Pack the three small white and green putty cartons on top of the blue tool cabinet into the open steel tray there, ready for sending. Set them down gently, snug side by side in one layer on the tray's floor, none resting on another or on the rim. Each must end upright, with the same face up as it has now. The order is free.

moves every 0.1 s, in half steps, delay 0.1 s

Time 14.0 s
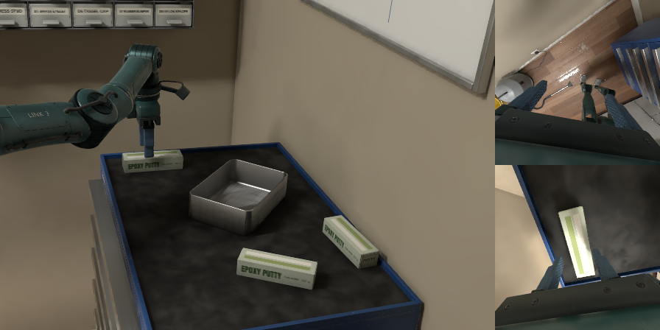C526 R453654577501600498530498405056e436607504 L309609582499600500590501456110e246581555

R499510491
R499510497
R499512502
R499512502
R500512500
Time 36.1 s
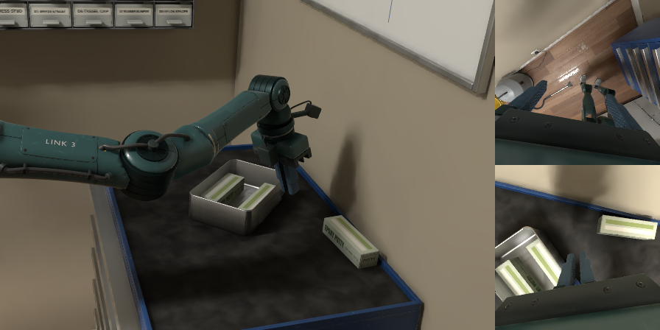C526 R536644520533594511561488422010e469606454 L309609582499600500590500456110e246581555

R584508448526532478500
R581514449524526478500
R575518453522520479500
R563520461516512481500
R549516470509504482500
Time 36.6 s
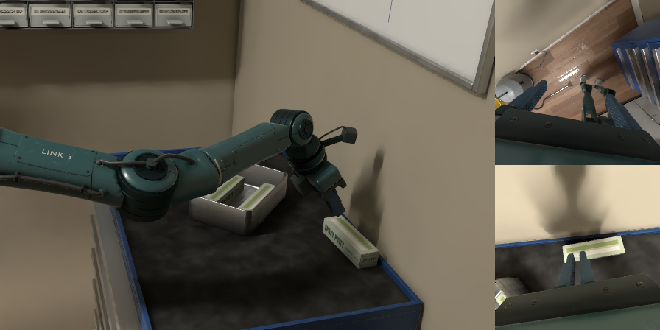C526 R557647506554582520539498408010e469609445 L309609582499600500590500456110e246581555

R528510485
R511504494
hold
hold
hold
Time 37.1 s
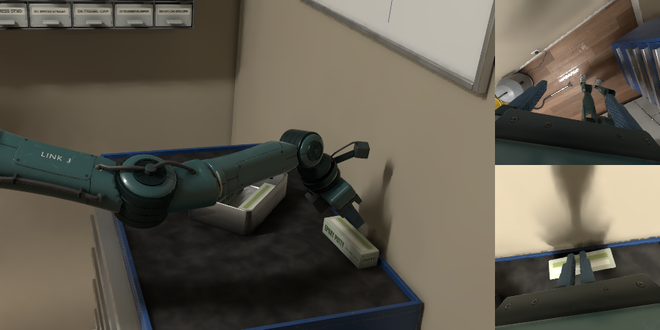C526 R562648503559578522538498408010e469609445 L309609582499600500590501456110e246581555

hold
R500514500
R502528501
R502528501
R498520499
R480508492
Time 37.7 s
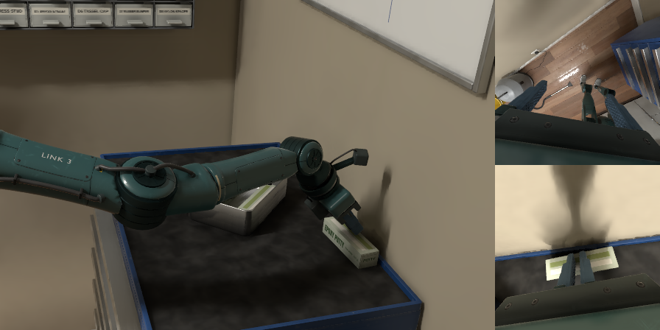C526 R562653504559578522538498408010e468611446 L309609582499600500590501456110e246581555

R459506483500500500500
R447506476
R443506477
R440508478
R440508478
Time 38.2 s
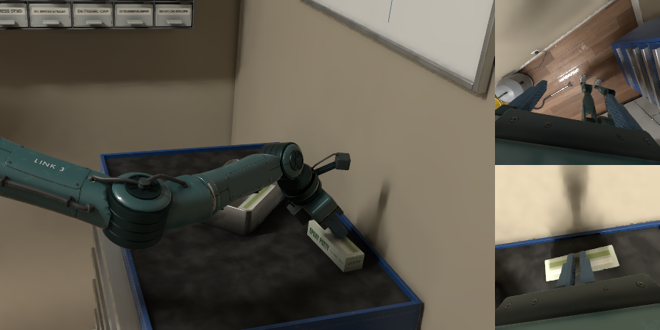C526 R551653499560577523538498408010e468608428 L309609582499600500590500456110e246581555

R441508476
R441508476
R444508477
R450506480
R467496486
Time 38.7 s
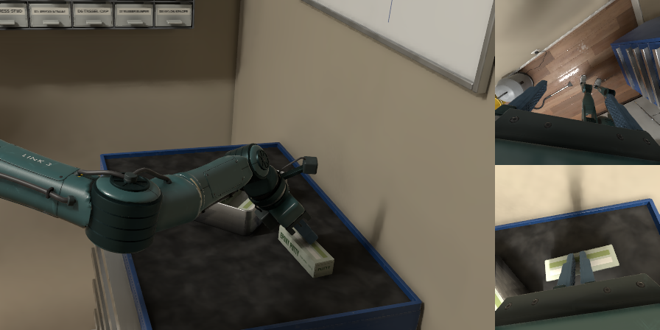C526 R537653493560577523538498408010e466599415 L309609582499600500590500456110e246581555

R485484494
R498472499
R500468500
R501478498
hold
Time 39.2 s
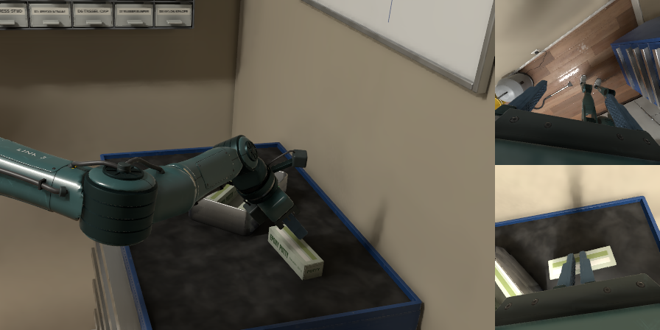C526 R534648492559577522538498408010e466596413 L309609582499600500590501456110e246581555

hold
hold
R505502487488490514540
R510504476472478525540
R510502476462458524540
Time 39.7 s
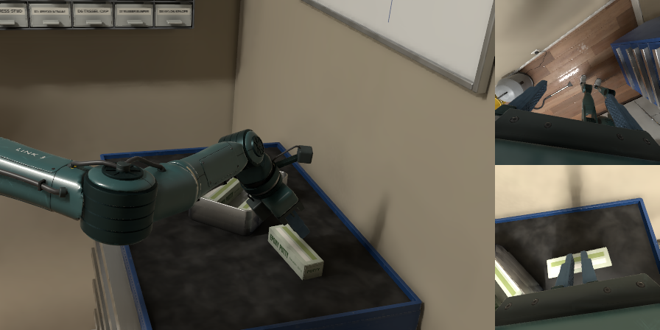C526 R536647489551584519545493411023e466598415 L309609582499600500590501456110e246581555

R503506482459440516540
R502504484459432509532
R504504484462430508500
R505504487465428507500
R505504487468426509500
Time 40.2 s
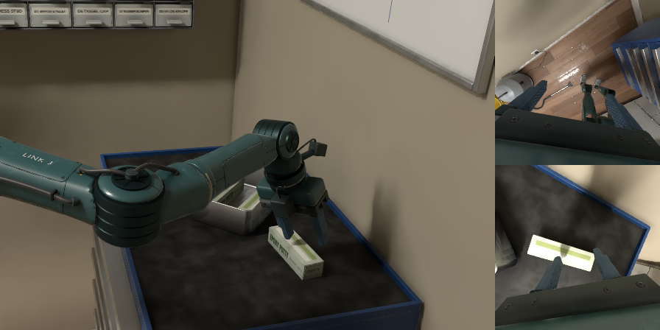C526 R537649486533594511587475457064e468602422 L309609582499600500590501456110e246581555

R503504486470426509500
R503506486472426510500
R503508486476426512500
R505508483479428515500
R506508479483444521500
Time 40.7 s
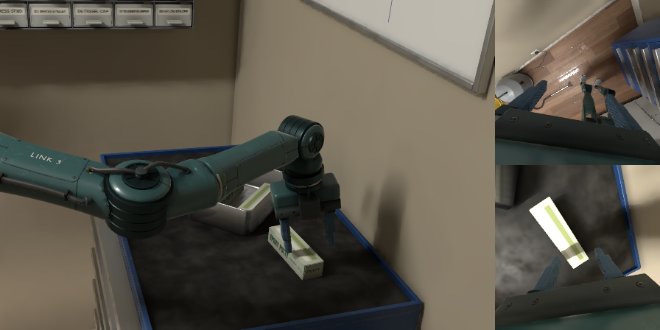C526 R537651483517598506595482525064e470604432 L309609582499600500590501456110e246581555

R506510479485464526500
R503510486489480521500
R500504494494490510500
hold
hold
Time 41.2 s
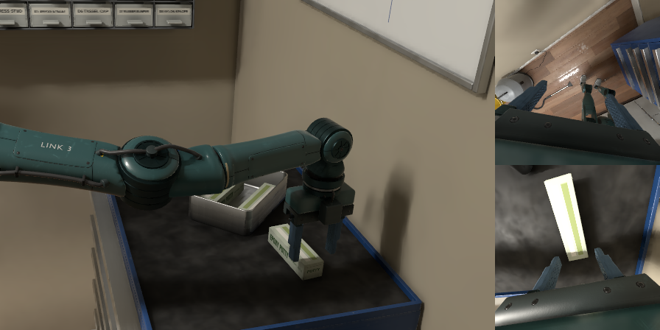C526 R538653480502600500590498543064e470602446 L309609582499600500590501456110e246581555

hold
R500504500
R501508498
R501512498
R500512500
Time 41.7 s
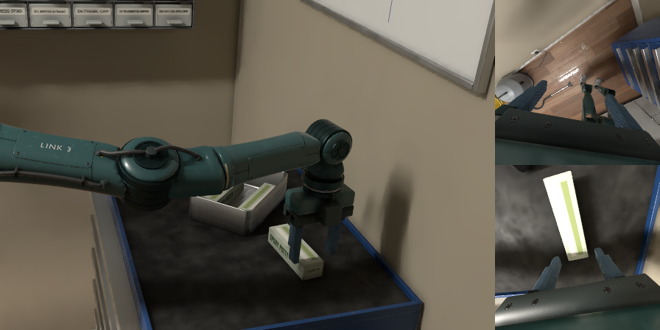C526 R538654480503600499590498543064e470603446 L309609582499600500590501456110e246581555

R500512500
R500512500
R500512500
R500512500
R500512500
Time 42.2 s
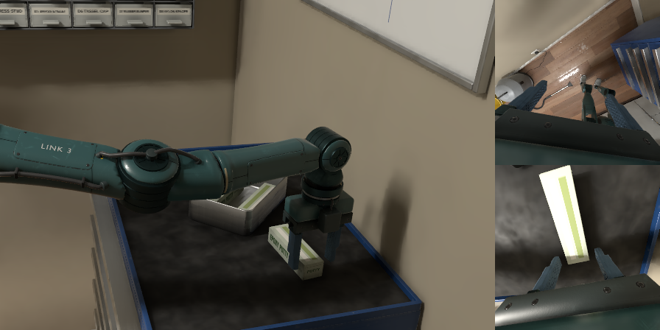C526 R538657480502600499590498543064e470604446 L309609582499600500590501456110e246581555

R500512500
R500512500
R500510500
hold
hold
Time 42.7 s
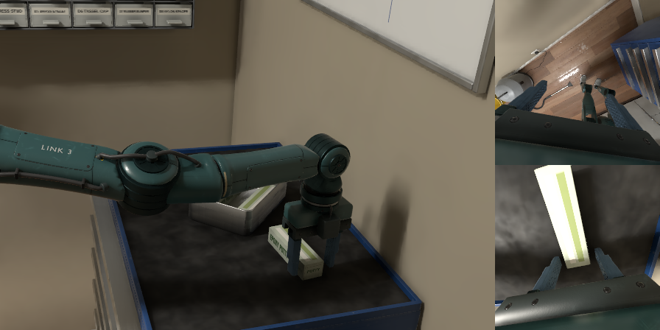C526 R538660480502600499590498543064e470605447 L309609582499600500590501456110e246581555

hold
R500500500500500500468
hold
hold
hold
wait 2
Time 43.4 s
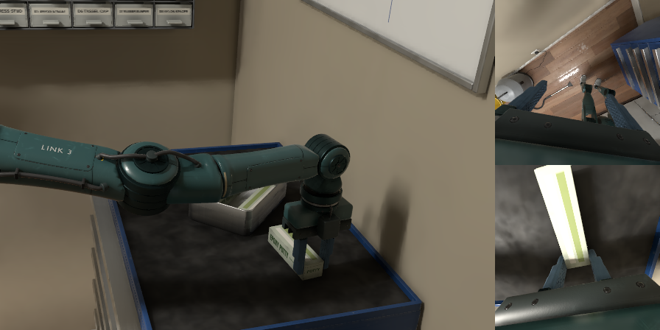C526 R538660480502600499590498543040e470605447 L309609582499600500590501456110e246581555

R500490500
R502466501500502500492
R499442502500504500500
R493434506502510501500
R491446505500512500500
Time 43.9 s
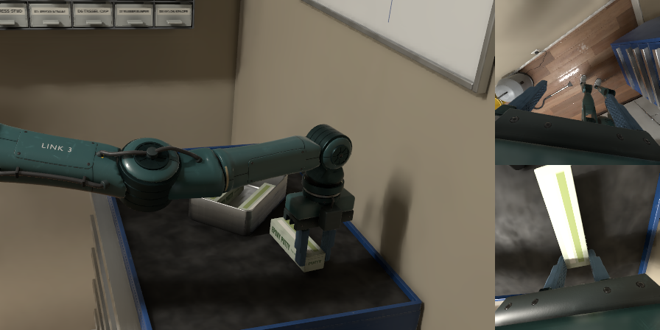C526 R538652480502600499591498541040e470601445 L309609582499600500590501456110e246581555

R494470504500508500500
hold
hold
R488478513502510501500
R473458528502522501500
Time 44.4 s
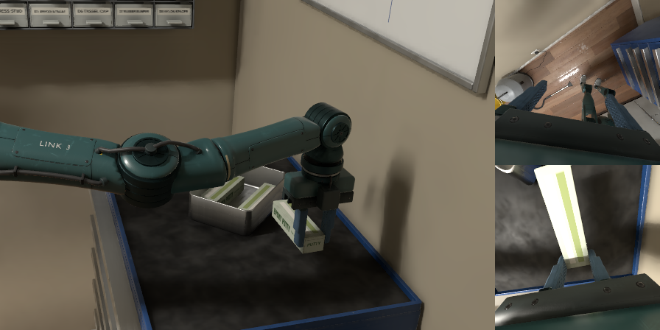C526 R537646481502600499593498536040e471600444 L309609582499600500590501456110e246581555

R454456550500534500500
R437472565500542500500
R426486576502548501500
R421496578502552501500
R421502578501552503500
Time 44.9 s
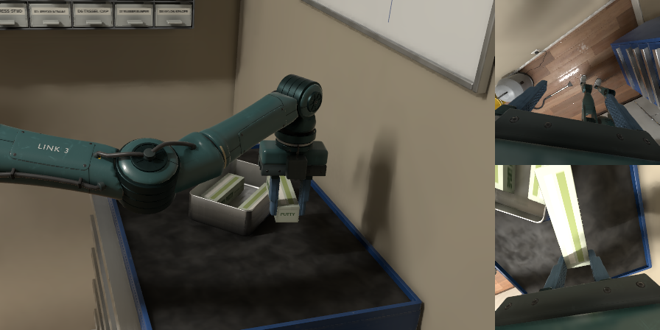C526 R523638496503600499600497501040e470603442 L309609582499600500590501456110e246581555

R423504579501550503500
R425504578501544503500e493526534
R427508572500538500500e495520535
R438512561500530500500e496508526
R451512545500520500500
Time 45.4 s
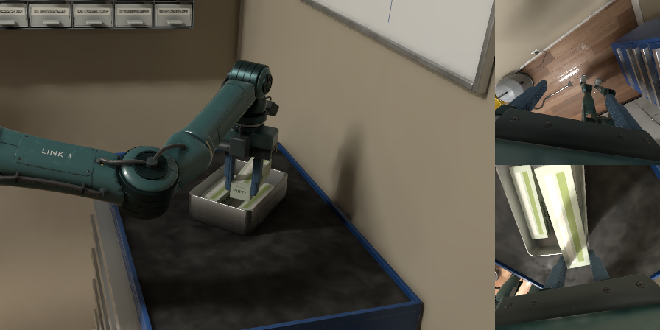C526 R503640515502600498593498462040e469607449 L309609582499600500590501456110e246581555

R473508524502510501500
hold
R500500500
hold
R500500500
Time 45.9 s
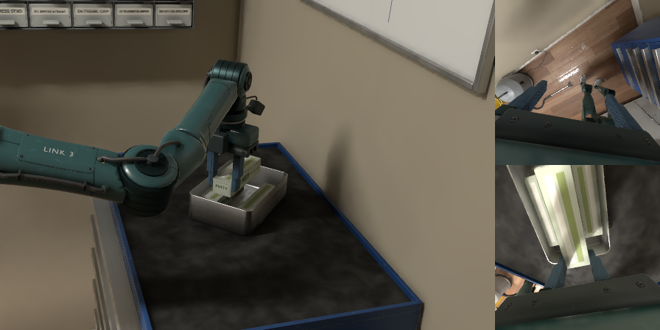C526 R498642519501600498590498456040e469608451 L309609582499600500590501456110e246581555

R502512501
R500526500
R500536500
R500538500
R500540500
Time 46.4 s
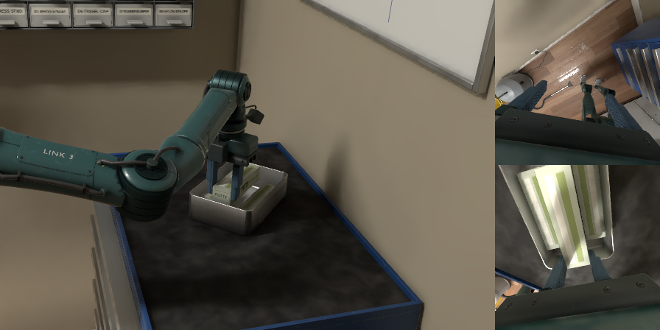C526 R499648519501600498590498456040e468610450 L309609582499600500590501456110e246581555

R500542500
R500538500
R500532500
R498522499
R498514499
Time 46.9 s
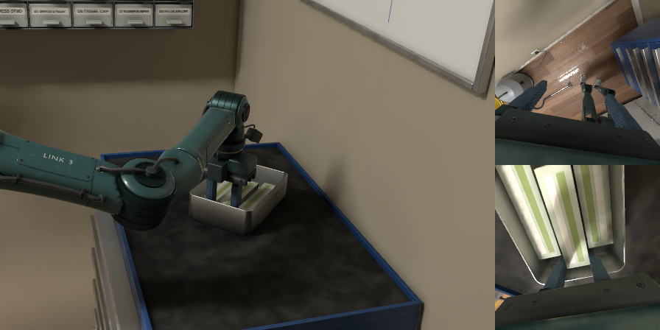C526 R499658519501600498590498456040e467613449 L309609582499600500590501456110e246581555

R498506499
R500504500
hold
hold
R500502500500500500515
R500502500500500500506
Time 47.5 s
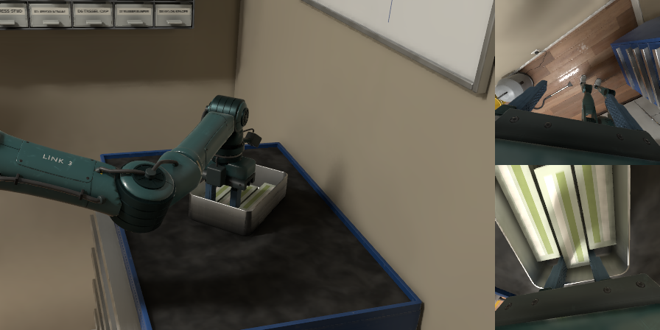C526 R498659519501600498590498456041e467613449 L309609582499600500590501456110e246581555

hold
hold
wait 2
R500488500
R500468500
R502462505
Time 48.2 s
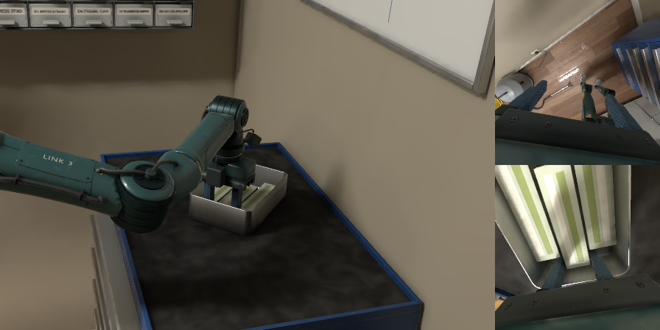C526 R498657519501600498590498456046e468613449 L309609582499600500590501456110e246581555

R505472509
R507488516
R508498518
R508500516
hold
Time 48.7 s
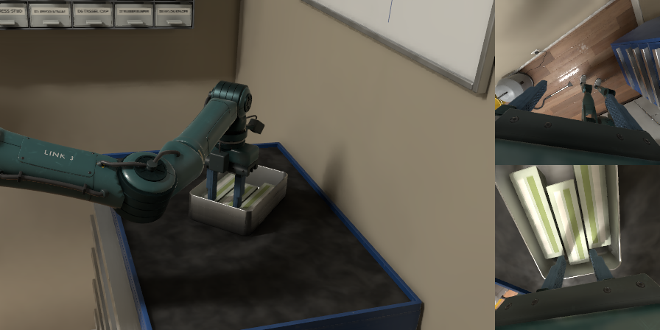C526 R500652522501600498590498456046e467611454 L309609582499600500590501456110e246581555

hold
hold
R500500500500500500467
hold
hold
hold
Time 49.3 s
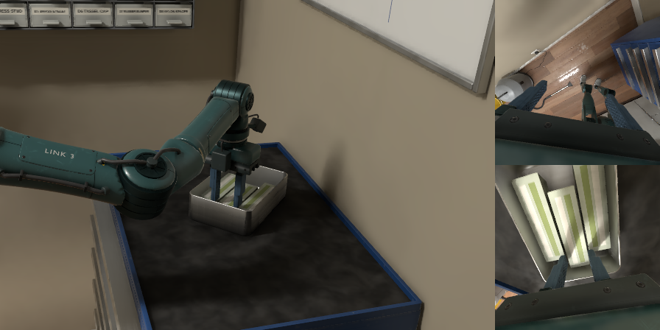C526 R500652522501600498590498456031e467611454 L309609582499600500590501456110e246581555

hold
hold
R500504500
R500508500
R500512500
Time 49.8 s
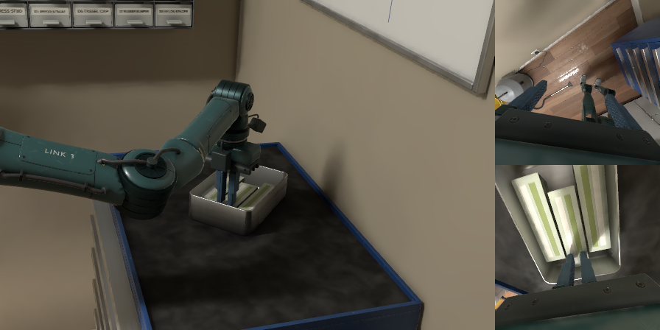C526 R500653522501600498590498456013e467611454 L309609582499600500590501456110e246581555

R500512500
R501510503
R506506511
R510506519
R511506526
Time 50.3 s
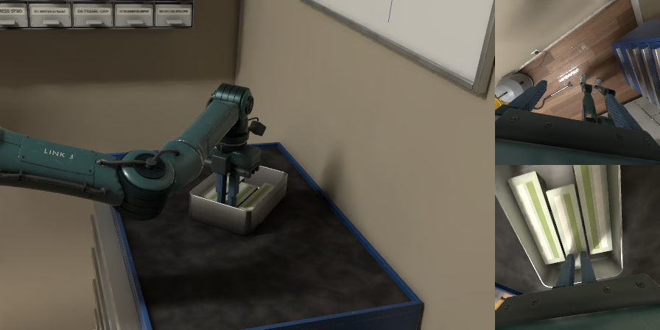C526 R501654524501600498590498456013e467611456 L309609582499600500590500456110e246581555

R511506526
R511506522
R509500515
R505492509
R503470503
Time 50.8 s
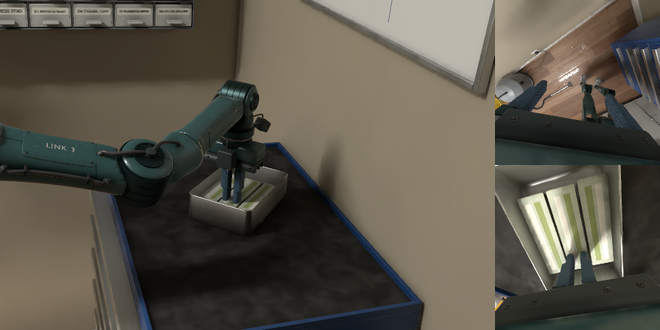C526 R503654529501600498590498456013e466610463 L309609582499600500590501456110e246581555

R499444502
R498444499
R500470500
hold
hold
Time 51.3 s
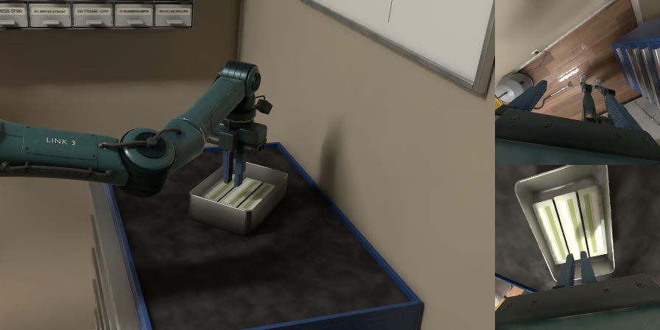C526 R503645529501600498590498456013e466606463 L309609582499600500590501456110e246581555

hold
R492478493501500498540
R481456484500500500540
R463438470500500500540
R445438460500500500540e516476440
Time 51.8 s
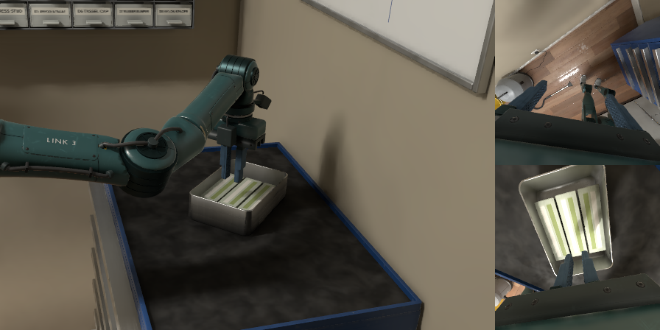C526 R501639527501600498590498456027e468605459 L309609582499600500590501456110e246581555

R432448449500500500539e518462419
R427460440e513466415
R436474446e506478431
R449482460e502490453
R472492478
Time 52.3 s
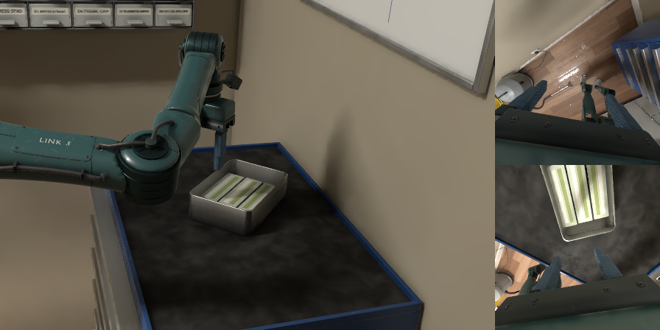C526 R485628513502600498590497456070e471598441 L309609582499600500590501456110e246581555

R490498492
hold
hold
hold
hold
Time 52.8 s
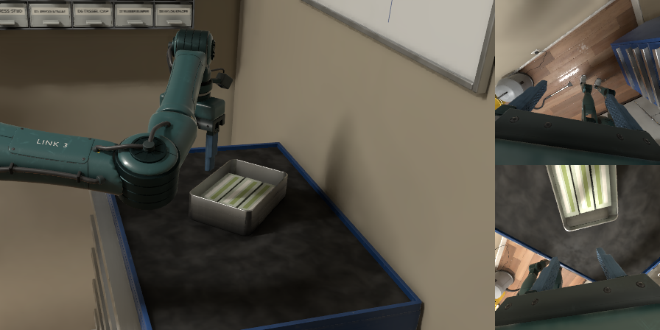C526 R482627511502600498590498456070e471598440 L309609582499600500590501456110e246581555

hold
hold
hold
hold
hold
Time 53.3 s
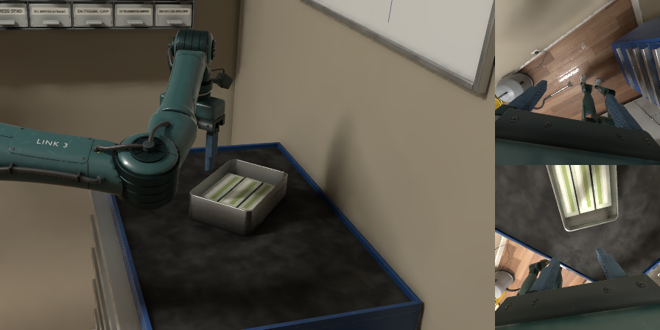C526 R482627512502600498590498456070e471598440 L309609582499600500590501456110e246581555

hold
hold
hold
hold
hold
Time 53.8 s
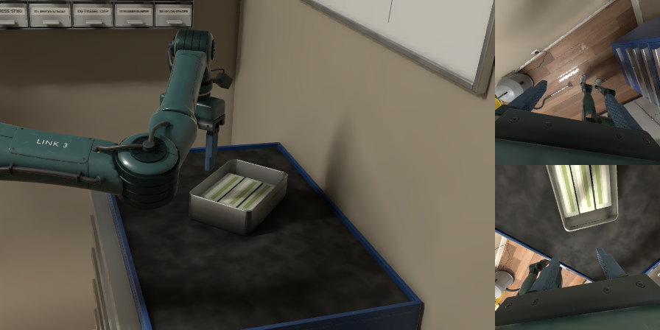C526 R482627512502600498590498456070e471598440 L309609582499600500590501456110e246581555

done
